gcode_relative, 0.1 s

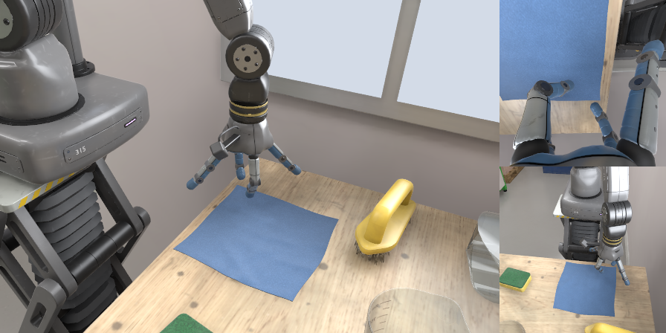R 351 119 42, -1 0 -100, -69 72 0, 39, tips 0 -26 123, 94 0 110, 0 26 123, -94 0 111. Camera 615 -415 455, -37 76 -54, 89 45 3

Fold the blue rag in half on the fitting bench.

G91 G1 X-0.6 Y0.4 Z-2.1
